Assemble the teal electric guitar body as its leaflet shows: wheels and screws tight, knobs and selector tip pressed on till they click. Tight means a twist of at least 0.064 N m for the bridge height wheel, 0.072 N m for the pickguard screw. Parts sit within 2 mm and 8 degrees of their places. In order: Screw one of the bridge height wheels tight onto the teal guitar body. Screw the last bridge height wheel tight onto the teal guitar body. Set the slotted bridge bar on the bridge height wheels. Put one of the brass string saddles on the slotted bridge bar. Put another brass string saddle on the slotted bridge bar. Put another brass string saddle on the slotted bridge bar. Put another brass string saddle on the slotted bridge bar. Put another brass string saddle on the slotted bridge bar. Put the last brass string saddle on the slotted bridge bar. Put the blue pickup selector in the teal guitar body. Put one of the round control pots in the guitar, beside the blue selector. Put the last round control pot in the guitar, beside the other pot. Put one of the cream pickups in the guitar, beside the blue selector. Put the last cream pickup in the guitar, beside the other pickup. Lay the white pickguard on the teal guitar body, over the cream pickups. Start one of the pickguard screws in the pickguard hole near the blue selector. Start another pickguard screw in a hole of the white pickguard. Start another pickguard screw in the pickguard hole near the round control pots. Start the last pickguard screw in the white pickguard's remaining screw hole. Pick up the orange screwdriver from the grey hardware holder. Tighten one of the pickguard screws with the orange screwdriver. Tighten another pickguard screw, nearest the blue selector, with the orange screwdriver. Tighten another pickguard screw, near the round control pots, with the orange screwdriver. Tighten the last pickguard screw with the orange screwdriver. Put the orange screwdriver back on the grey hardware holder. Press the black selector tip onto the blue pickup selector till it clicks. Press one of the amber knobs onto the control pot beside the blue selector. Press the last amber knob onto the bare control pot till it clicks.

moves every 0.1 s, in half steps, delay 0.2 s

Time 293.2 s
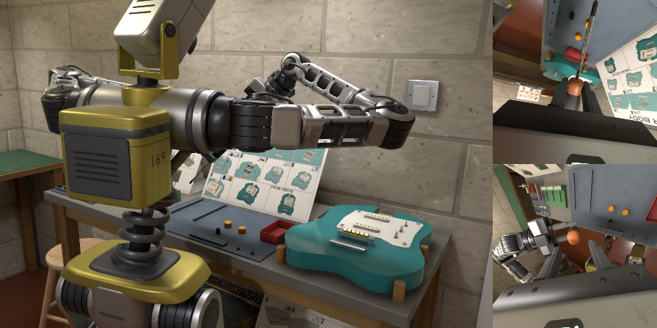C515 R496548532438575524570567473052e574535469 L478573539567570475535500594026e370522555

R464544512
R452556518
R451556520
R460546515
R472532509
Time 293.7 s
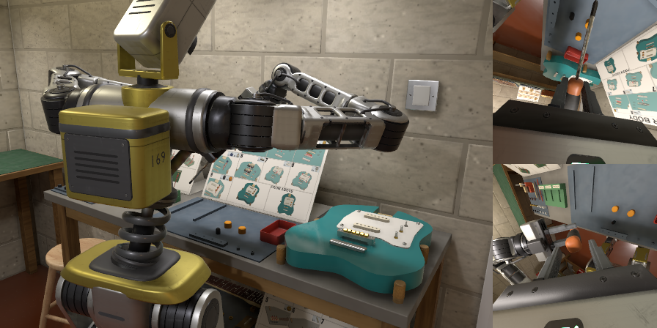C515 R489556535438575524570567473052e572538474 L478573539567570475535500594026e370522555

R485518504
hold
hold
R502500501500500500460
R500500500500500500460
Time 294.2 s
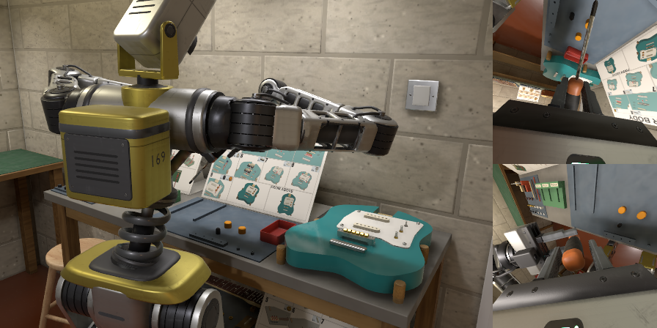C515 R482564538438575524570567473052e569541479 L478573539567570475535500594026e370522555

R500500500500500500462
hold
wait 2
L500500500500500500520
hold
hold
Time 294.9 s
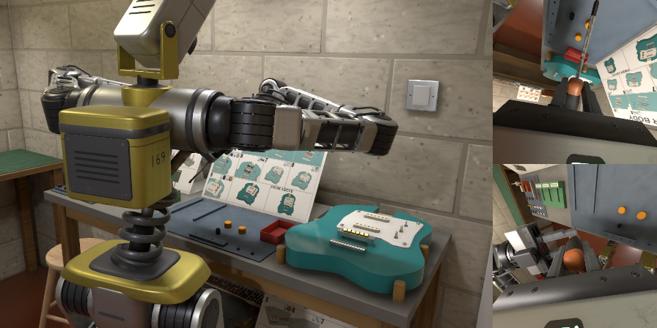C515 R482564538438574524570567473029e570541479 L478573539567570475535500594026e370522555

hold
L497496501
L487486505
L473472510
L463460514
L458454514
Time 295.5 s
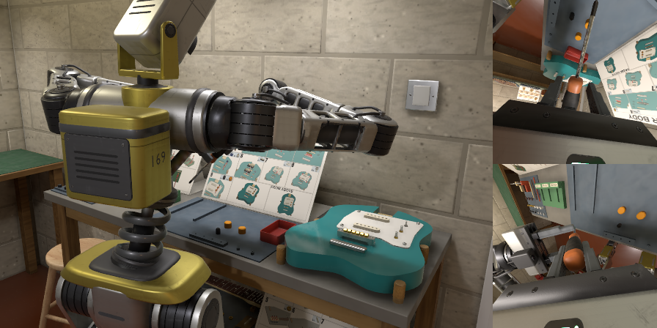C515 R483564538438575524570567473029e569541479 L477571540567570475535500594046e369522554

L461460513
L471470511
L484482506
hold
hold
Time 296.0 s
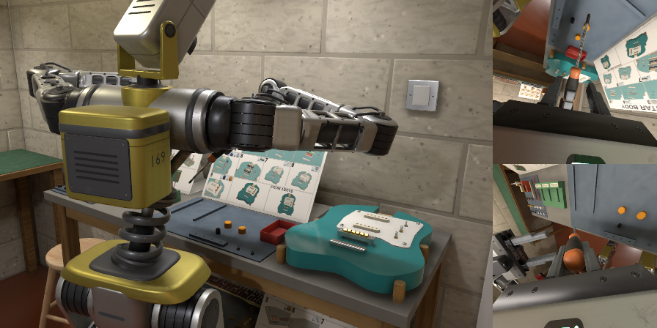C515 R482564538438575524570567473029e569541479 L467561543567570475535500594046e359521548

hold
hold
R530498496499472493500
R563496492497446488500
R577494491498434486500
R577496489499432484500
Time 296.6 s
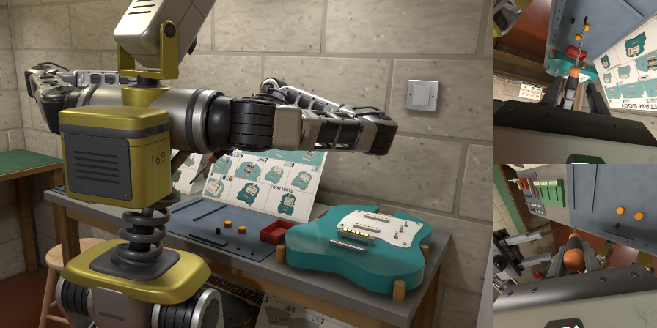C515 R485564537438576519573565479029e569541479 L466560543567570475535500594046e358521548

R579496490501432483500
R583496492506432483500
R584494494507432484500e491474520
R584496494507432485500e492462518
R583494496508432486500e497448507 Le500496500
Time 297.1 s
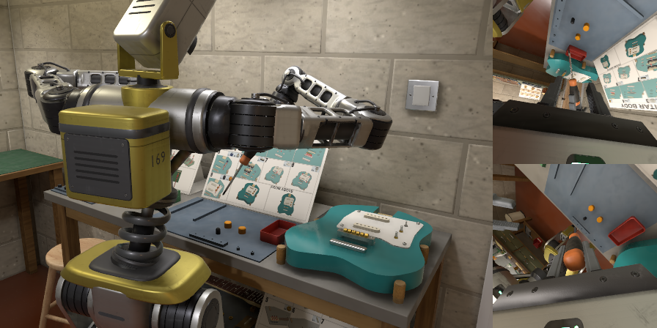C515 R506563535450585483580553529029e567538484 L466560543567570475535500594046e358521548

R585494497510432487500e498438499
R586496500514432489500e502442492
R585494501515432491500e503444484
R583494501515432491500e504450482
R582496502516432494500e505456474
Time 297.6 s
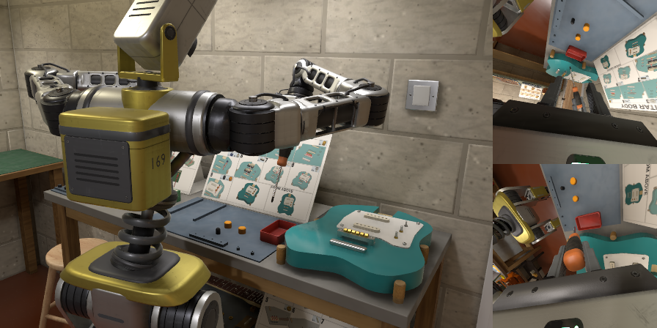C515 R529562534478592468551539577029e566525485 L466560543567570475535500594046e358521548

R582494504517432497500e507454466
R581494506516432499500e508462464
R579492505517432501500e512482464
R579494505516432503500e517502462
R576494506515432505500e517510462
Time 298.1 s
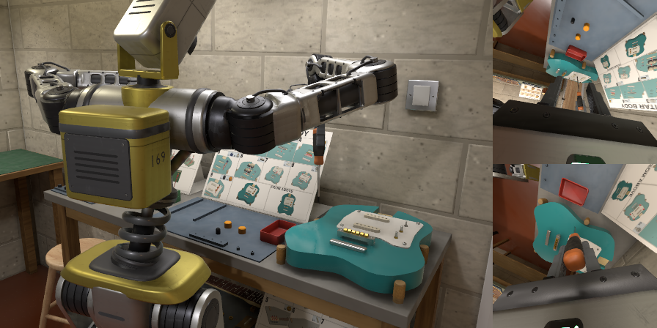C515 R552560534501597476495524597029e568513478 L466560543567570475535500594046e358521548

R574494507515432507500e515510467
R573494505514432508500e513512471
R571498504513434510500e511512476
R560512503508442510500
R545528503505454509500
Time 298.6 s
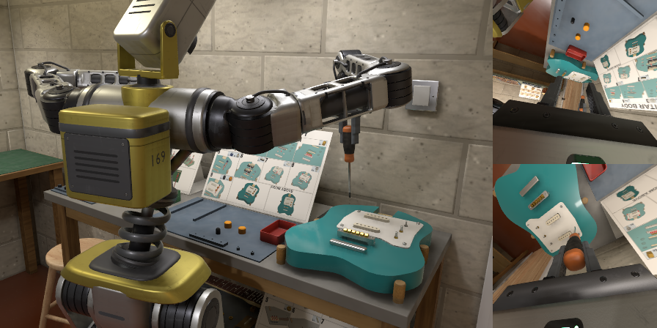C515 R573559536505600494436508576029e572514468 L466560543567570475535500594046e358521548

R525544503505474504500
R511552501
R503536499500498500500 L500500500
hold
hold
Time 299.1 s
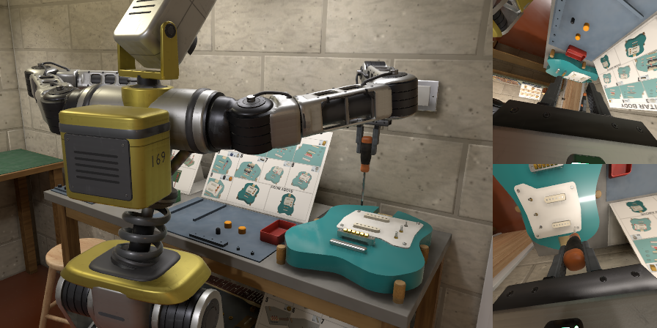C515 R583567536500600500414500551029e574520465 L466560543567570475535500594046e358521548

hold
hold
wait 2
R497504512
R496506523
R496508518
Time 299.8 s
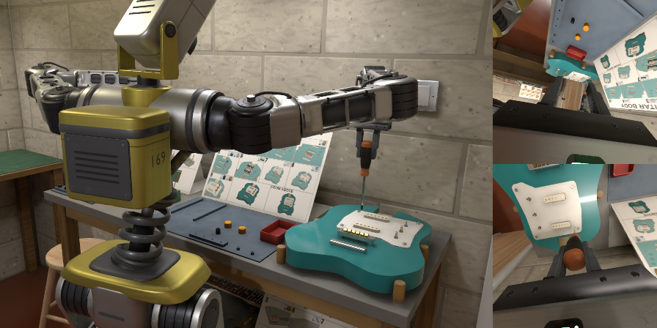C515 R583569537500600500414500551029e574520465 L467560543567570475535500594046e358521548

R498510510
R501510503
R500510500500508500500
R500508500500546500500
R500508500500586500500
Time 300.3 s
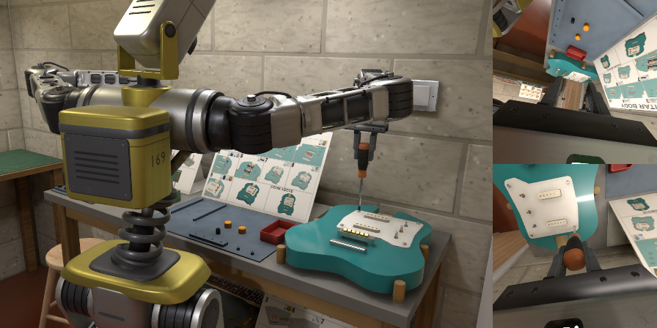C515 R583571540500600500414500551029e573521469 L466560543567570475535500594046e358521548

R500508500500606500500e500496500
R500506500500610500500e500496500
R502506501500610500500
R502506501500610500500
R502506501500610500500e499496502
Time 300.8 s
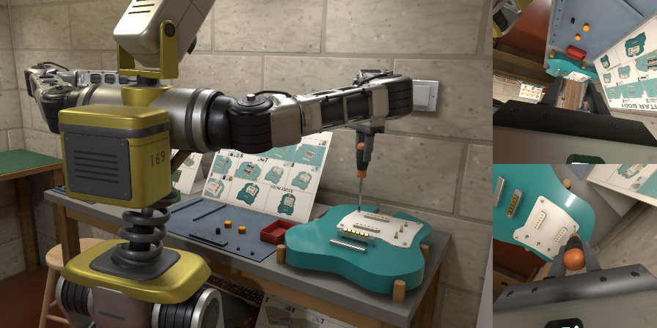C515 R582572540500600500481500598029e573520469 L466560543567570475535500594046e358521548

R502506501500610500500
R502506501500610500500
R502506501500608500500
R502506501500608500500e498492499
R502506501500610500500
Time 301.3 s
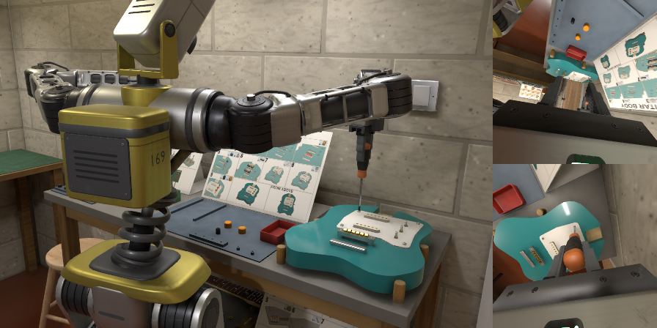C515 R583572541500600500574500567029e573519469 L466560543567570475535500594046e358521548

R502506501500610500500
R503506499500610500500
R501506498501610498500
R501506498501610498500
R503506499500610500500
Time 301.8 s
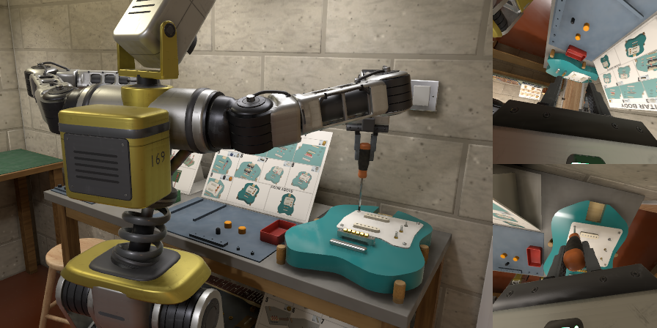C515 R583572541500600500596500471029e572518470 L466560543567570475535500594046e358521548

R503506499502610501500e501494498
R501506498501610498500
R501506498501610498500
R503506499500610500500
R503506499500610500500
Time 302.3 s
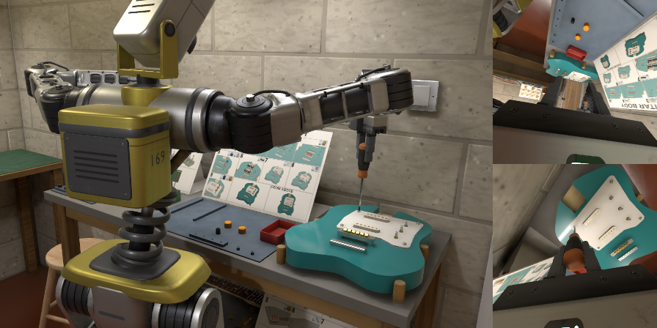C515 R583572540500600500524500403029e573517469 L466560543567570475535500594046e358521548

R500506500500610500500e499494497
R500506500501608498500
R500506500501608498500
R500506500500602500500
R500506500500564500500
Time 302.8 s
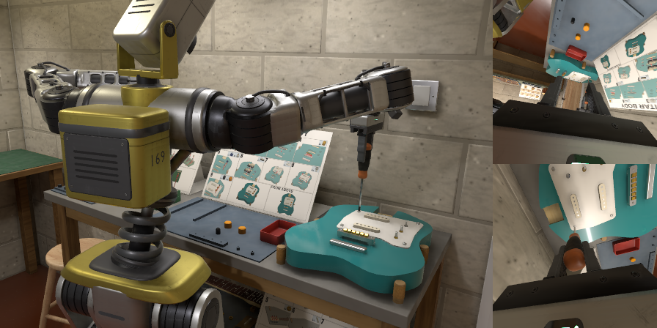C515 R583572540500600500430500429029e572516469 L466560543567570475535500594046e358521548

R500506500500524500500
hold
hold
R503498499500484500500
R503492499500464500500
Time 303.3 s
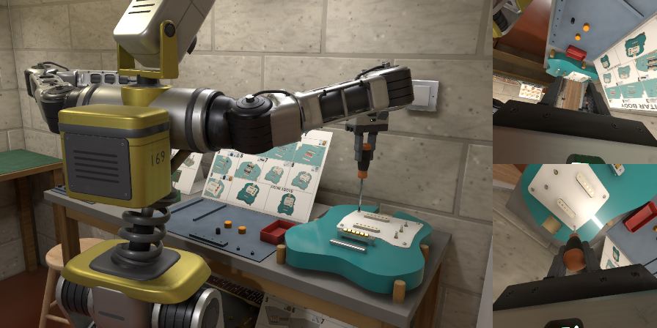C515 R583572540500600500408500461029e572516469 L466560543567570475535500594046e358521548

R502492501500436500500e498494499
R500496500501410498500e499496502
R499498502501400498500
R502500501500398500500
R502500501500396500500
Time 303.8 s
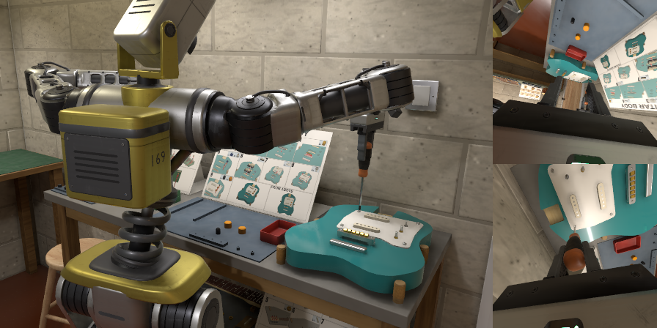C515 R583571540500600500443500418029e572515469 L466560543567570475535500594046e358521548

R500500500500396500500
R499498502500396500500
R499500502500396500500e499498502
R499500502500398500500
R499498502500398500500
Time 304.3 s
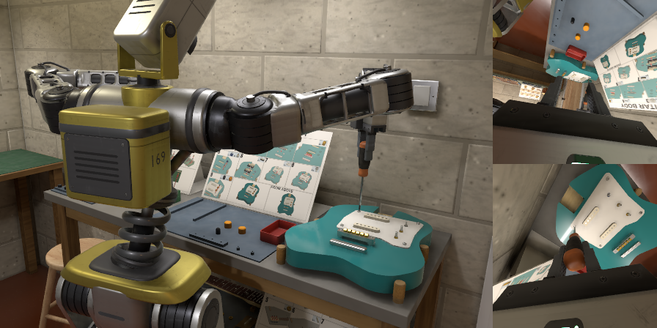C515 R583571540500600500536500407029e573517469 L466560543567570475535500594046e358521548

R500500500500396500500
R499500502500396500500
R499500502500396500500
R497500501500396500500
R498500499500398500500e500498500
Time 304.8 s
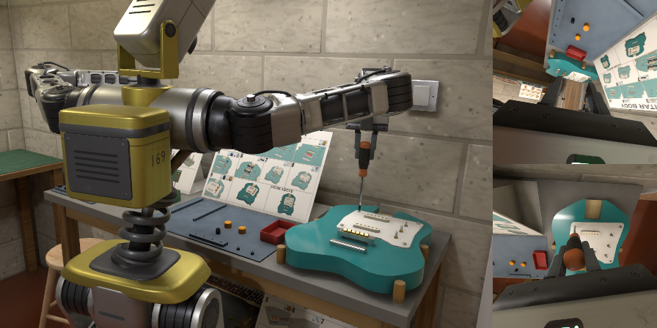C515 R583571541500600500597500478029e573518469 L467560543567570475535500594046e358521548

R498498499500398500500
R498498499500396500500
R498500499500396500500
R500500500500396500500
R500500500500396500500
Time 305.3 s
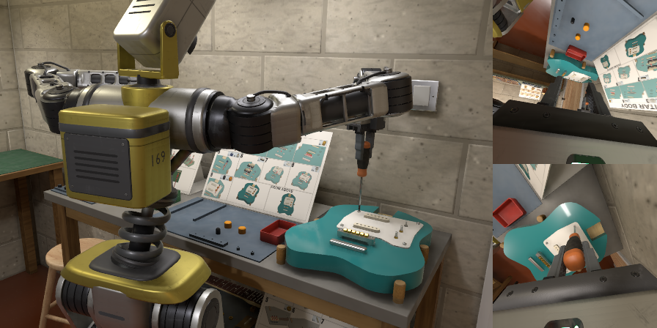C515 R583571541500600500573500568029e573519469 L466560543567570475535500594046e358521548

R499500497499396502500e500498500
R499500497500398500500
R498498499500398500500
R501500498500400500500
R501506498500424500500
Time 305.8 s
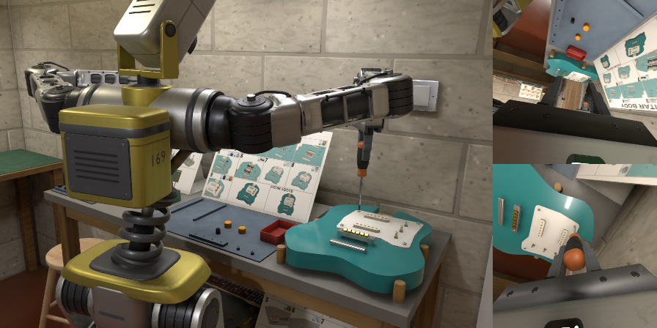C515 R583571540500600500484500599029e573519469 L466560543567570475535500594046e358521548

R501510498500460500500
R499506502500520500500
R499504502498574499500
R501504503500598500500e498492504
R502502501500602500500
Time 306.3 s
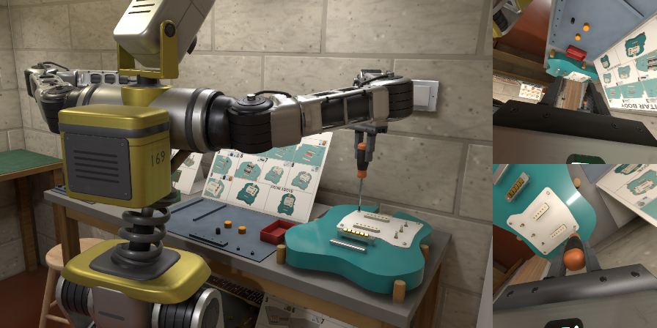C515 R582572540500600500457500590029e573521469 L466560543567570475535500594046e358521548

R502502501500602500500
R502502501500600500500
R500502500500600500500
R500502500500602500500
R502502501500602500500e498492499
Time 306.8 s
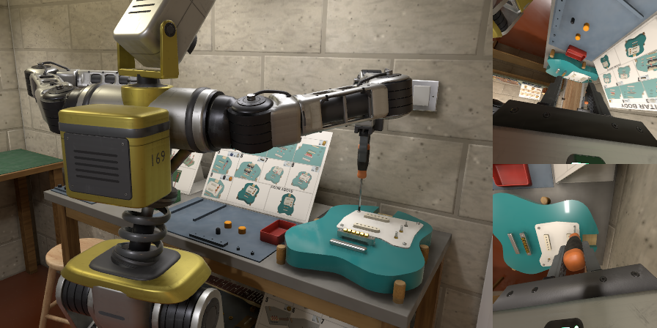C515 R583572541500600500548500587029e573520469 L466560543567570475535500594046e358521548

R502502501500600500500
R502502501500600500500
R502502501500602500500
R502502501500602500500
R500502500501600498500
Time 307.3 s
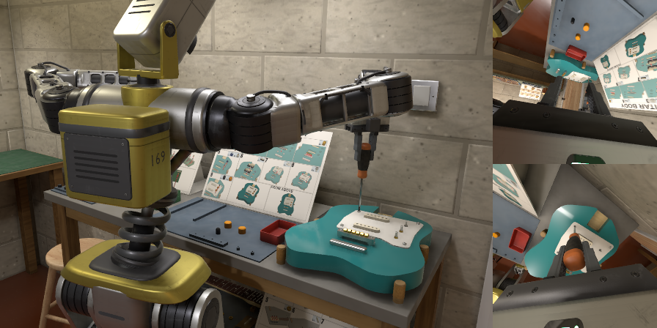C515 R583572541500600500599501511029e573519469 L466560543567570475535500594046e358521548

R500502500501600498500
R503502499500602500500e498490499
R503502499500602500500
R500502500500600500500
R500502500500600500500
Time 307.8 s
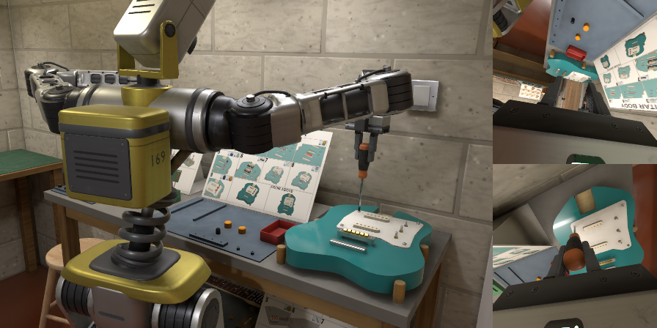C515 R583572540499600500566500425029e573518469 L466560543567570475535500594046e358521548

R501502498500602500500
R501502498500602500500
R500502500500602500500
R500502500498602499500e497492501
R500502500498600499500
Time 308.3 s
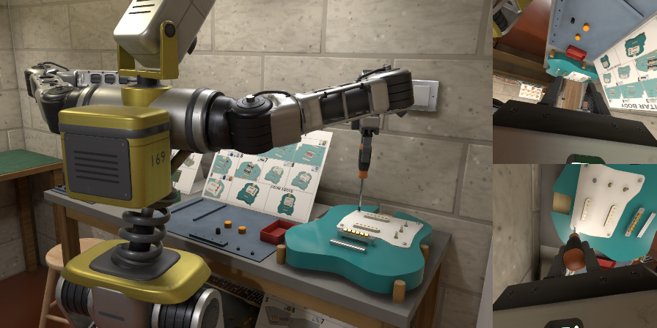C515 R583572540499600500476500403029e573517469 L466560543567570475535500594046e358521548

R500502500499600497500
R498502499501594498500
R501502498500560500500
hold
hold
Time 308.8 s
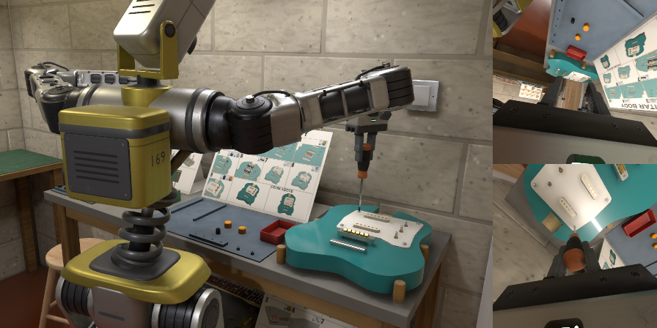C515 R583572540500600500409500458029e572516469 L466560543567570475535500594046e358521548

R500502500
R500502500498498499500
R500498500498484499500
R500492500500466500500
R503492499500436500500
R502496501501410498500e499496502
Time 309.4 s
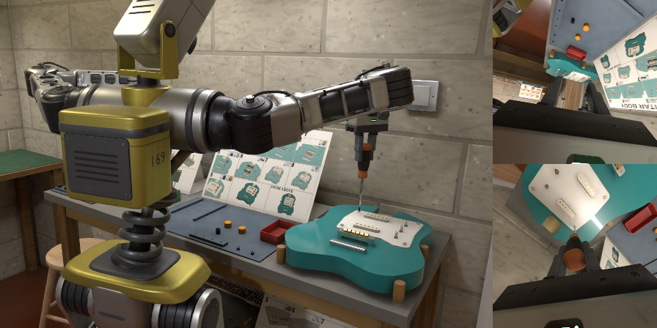C515 R583572540500600500410500457029e572516469 L466560544567570475535500594046e358521548

R501498503501398498500
R499498502500396500500
R500500500500398500500
R502500501500398500500
R501498503500396500500
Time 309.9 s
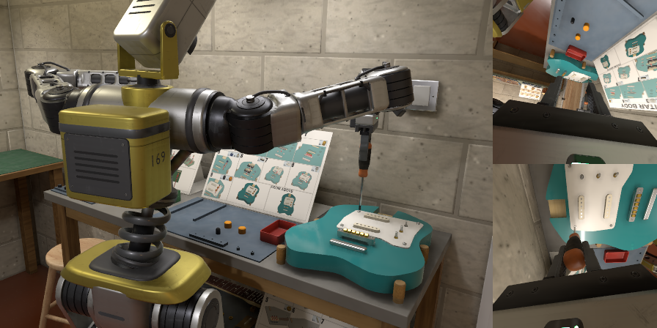C515 R583571540500600500469500405029e572516469 L466560544567570475535500594046e358521548

R499498502500396500500
R499500502500396500500e499498502
R499500502500396500500
R499498502500396500500
R500500500500398500500
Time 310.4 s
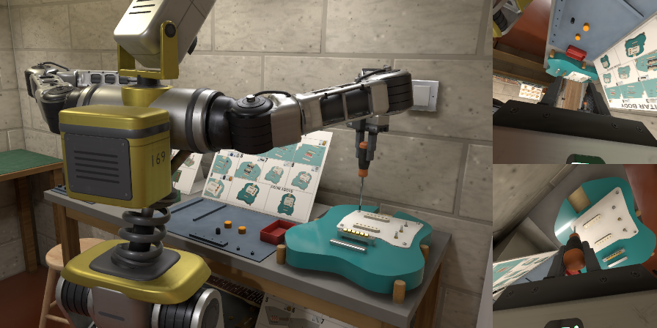C515 R583571540500600500561500421029e573517469 L467560543567570475535500594046e358521548

R500500500500398500500
R497500501499396502500
R497500501499396502500
R497500501500396500500e500498500
R498500499500396500500
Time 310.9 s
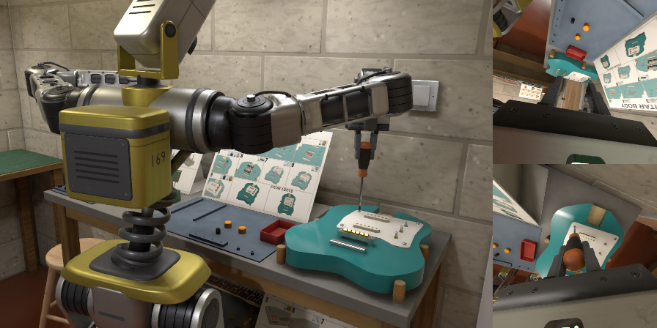C515 R583571541500600500600500507029e573519469 L467560543567570475535500594046e358521548

R498498499500398500500
R499500497500398500500
R499500497500396500500
R500500500500396500500
R500498500500396500500e499496502
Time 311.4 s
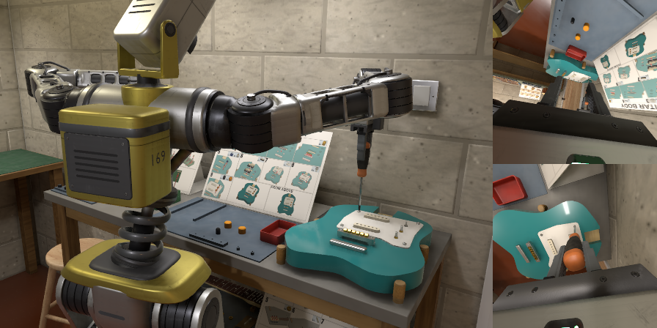C515 R583571541500600500550500586029e573520469 L466560543567570475535500594046e358521548

R501498498500396500500
R499500497500402500500
R499506497499426502500
R500510500500460500500
R502506501500520500500
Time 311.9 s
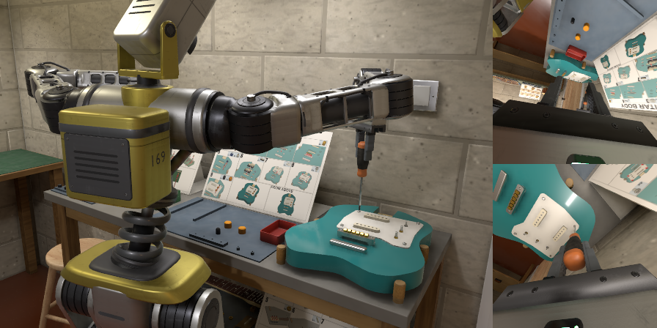C515 R582571540500600500457500590029e573520469 L466560543567570475535500594046e358521548

R500504500500576500500
R501502503500600500500
R501502503500604500500e498494504
R501502503500606500500
R500502500500604500500
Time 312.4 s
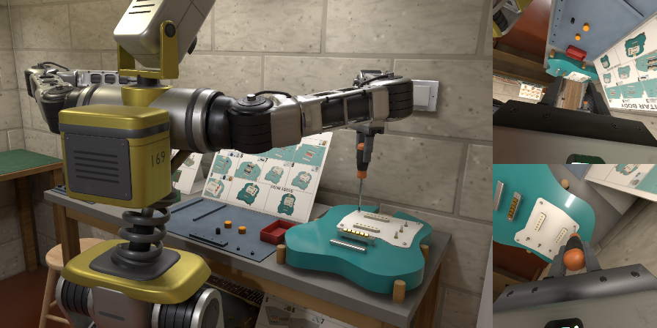C515 R583572540500600500485500599029e573521469 L466560543567570475535500594046e358521548

R500502500500604500500
R502502501500604500500
R502502501500604500500e498492499
R502502501500604500500
R502502501500604500500
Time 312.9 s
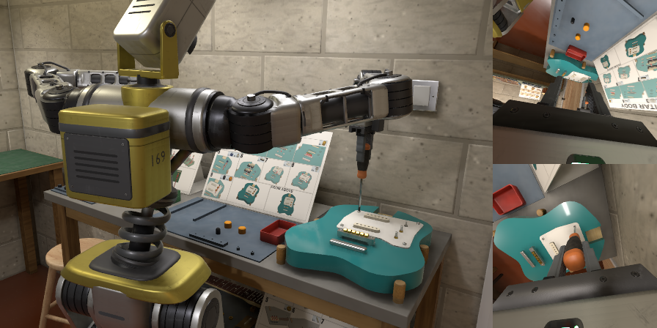C515 R583572541500600500575500567029e573520469 L466560543567570475535500594046e358521548

R502502501500606500500
R500502500501606498500
R500502500501604498500
R503502499500604500500e499492497
R503502499500604500500
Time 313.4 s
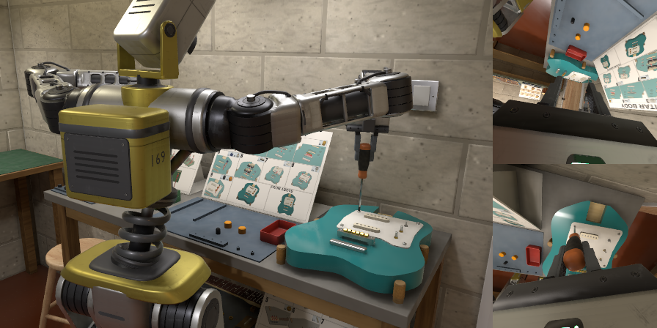C515 R583572541500600500597500474029e573519469 L466560543567570475535500594046e358521548

R502502501500604500500
R500502500500604500500
R501502498501606498500
R501502498501606498500
R501502498500604500500e498490499
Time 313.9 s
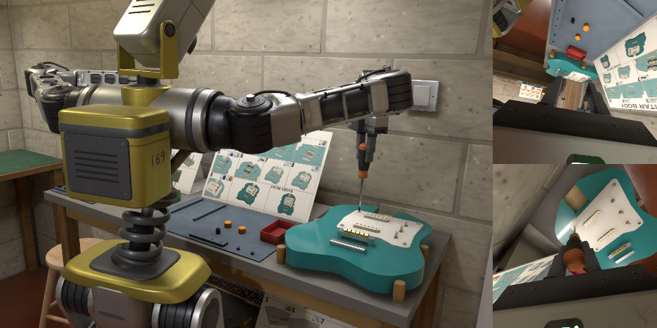C515 R583572540499600500532500405029e573518469 L466560543567570475535500594046e358521548

R500502500500596500500
R500502500498560499500
R500502500498522499500
hold
hold
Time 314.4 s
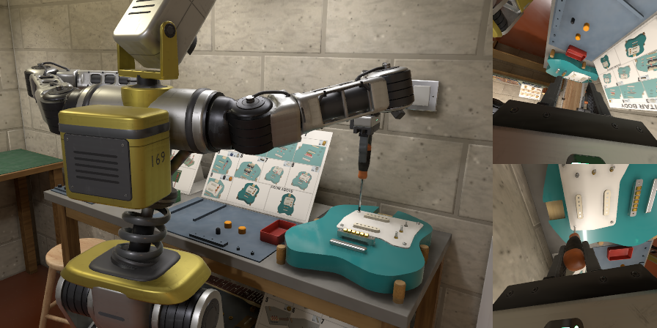C515 R583572540500600500450500414029e572516469 L466560543567570475535500594046e358521548

R503502499500524500500
R500502500500544500500
R500502500500532500500
hold
hold
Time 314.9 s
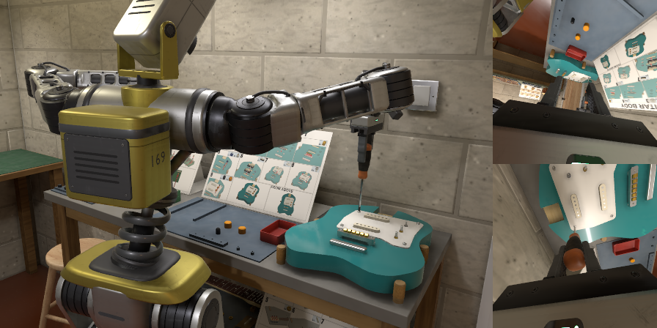C515 R583572540499600500435500424029e572516469 L466560543567570475535500594046e358521548

R500494500498484499500
R502486501498464499500
R503470497500438500500
R507460494500416500500
R517472488500402500500
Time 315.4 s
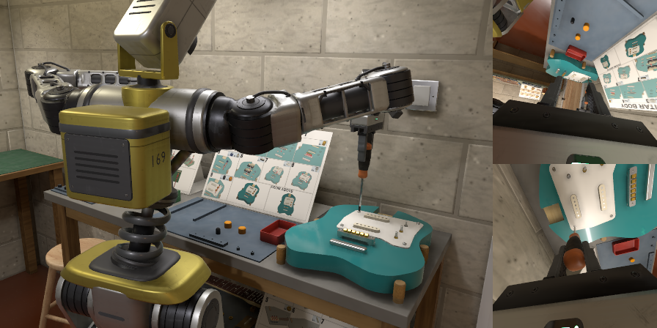C515 R583571540500600500441499419029e572516469 L467560544567570475535500594046e358521548

R523488484500394500500
R527498479500392500500e506502483
R529498480502390501500e506500483
R529498480502390501500e506504483
R530500478500390500500e505506485
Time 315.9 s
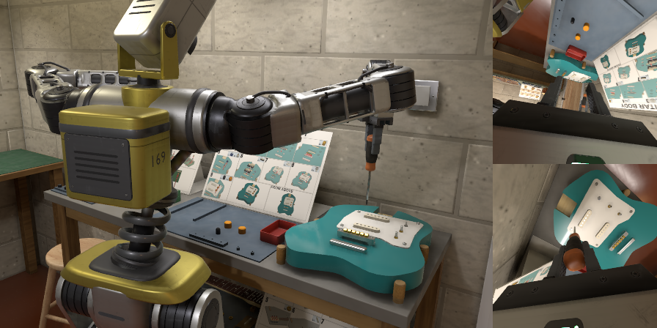C515 R588565536500600499529499404029e573516466 L467560544567570475535500594046e358521548

R530500478500390500500
R527500479500390500500
R527500479500392500500
R529500480500390500500
R529500480500390500500
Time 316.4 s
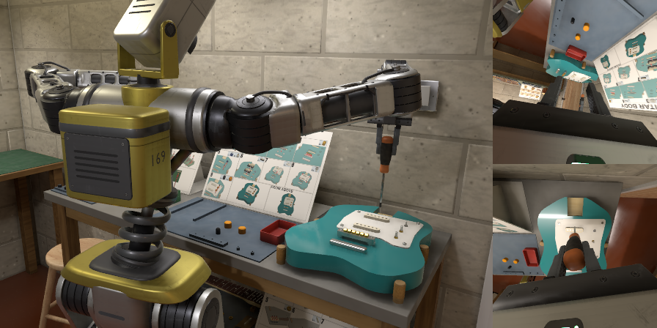C515 R596565531500600500597500476029e574517462 L466560543567570475535500594046e358521548

R530500478500390500500
R528498478500390500500e501498487
R527500479500390500500
R529498480500390500500
R530500478500390500500
